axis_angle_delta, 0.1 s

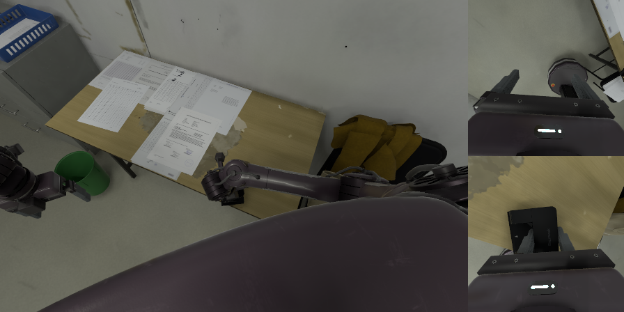R 402 -150 53, 25 -42 -87, -22 -90 37, 44. L 441 326 242, 0 0 -100, 0 -100 0, 110. Camera 117 -22 809, 46 -18 -87, -36 -93 0

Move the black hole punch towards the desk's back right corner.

right position: 0.7 -1.3 1.6; rotation: 0.62 -0.67 -0.41 0.2; gripper: 3.0
left position: 0.0 0.0 0.0
